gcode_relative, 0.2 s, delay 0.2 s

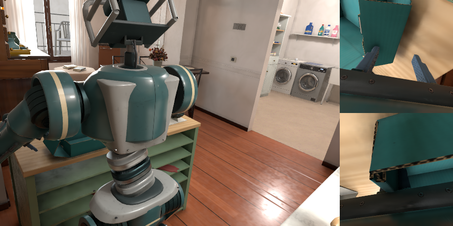R 543 -196 23, 47 0 -88, -2 100 -1, 9. L 534 146 71, 32 -52 -79, -3 83 -56, 71. Base. Camera -579 383 663, 69 -63 -36, -65 -76 10

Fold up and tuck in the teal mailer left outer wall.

T1 G91 G1 X0.0 Y0.0 Z0.0 A0.0 B0.0 C0.0 S7.2
T2 G91 G1 X0.6 Y-30.5 Z2.9 A-6.6 B-0.5 C0.0 S53.8
